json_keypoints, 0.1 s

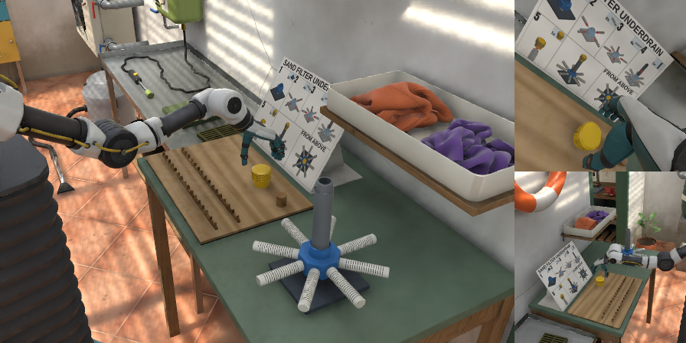R 687 -234 103, 0 0 -100, 97 -26 0, 82, tips 15 -2 124, 21 95 125, 4 95 126, -13 96 122, -28 96 107. Base. Camera -153 -1169 832, 56 64 -53, 75 -67 -1
{"arm": {"points": [687.7, -234.1, 222.9, 638.2, -221.0, 103.0, 736.7, -247.2, 102.8], "thumb": [15.0, -2.0, 124.4], "index": [20.8, 94.8, 125.4], "middle": [4.4, 95.0, 125.7], "ring": [-12.6, 95.7, 121.5], "little": [-27.6, 96.2, 106.5]}, "base": [0.0, 0.0, 0.000]}

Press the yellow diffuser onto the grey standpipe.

{"arm": {"points": [687.7, -234.2, 223.1, 638.3, -221.1, 103.2, 736.7, -247.3, 103.0], "thumb": [15.0, -1.9, 124.4], "index": [20.8, 94.9, 125.4], "middle": [4.4, 95.2, 125.7], "ring": [-12.6, 95.8, 121.5], "little": [-27.5, 96.3, 106.5]}}
